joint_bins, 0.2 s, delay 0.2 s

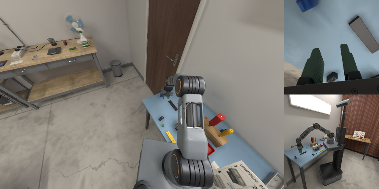R joints -5 53 82 -1 45 3, 591 46 918, -1 -1 -100, 5 -100 1, 32. Torso joints 594. Base. Camera 16 178 1617, 63 10 -77, 16 -99 0

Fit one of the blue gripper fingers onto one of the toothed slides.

126 142 106 128 138 119 87 128 128 128 128
